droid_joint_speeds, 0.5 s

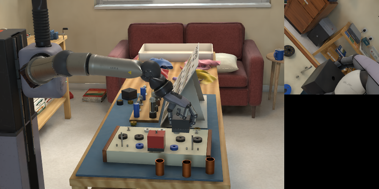R joints 122 48 42 51 -56 -49 -5, 644 -403 164, 0 1 -100, 100 -5 0, 50, tips 12 9 105, 19 71 106, 6 71 105, -9 36 46. Torso joints 730. Base. Camera 707 -1771 718, -13 94 -31, 99 13 -3

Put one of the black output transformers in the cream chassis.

[0.01, 0.01, 0.00, 0.00, 0.00, 0.00, -0.01, 0.57, 0.000, 0.000, 0.000, 0.000, 0.000, 0.000, 0.000, 0.000, 0.000, 0.000, 0.000, 0.000, 0.000, 0.075, 0.054, 0.004]
